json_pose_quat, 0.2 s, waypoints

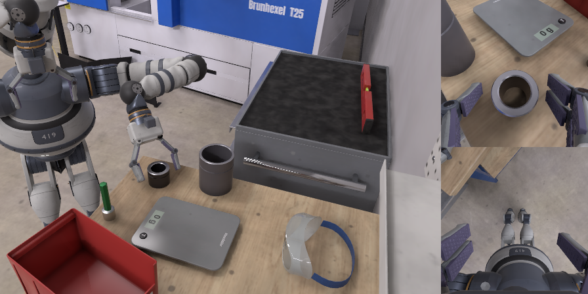R 281 24 210, 0 0 -100, 0 -100 0, 120. L 457 254 36, 70 6 -71, 8 -100 0, 95. Camera 1236 39 698, -72 37 -58, 43 90 3
{"right": {"position": [0.281, 0.024, 0.210], "rotation": [0.001, -1.000, 0.001, 0.000], "gripper": 0.120}, "left": {"position": [0.457, 0.254, 0.036], "rotation": [0.015, -0.924, -0.037, -0.379], "gripper": 0.095}}

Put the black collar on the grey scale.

{"right": {"position": [0.280, 0.024, 0.210]}, "left": {"position": [0.460, 0.254, 0.033], "rotation": [0.015, -0.924, -0.037, -0.381]}}
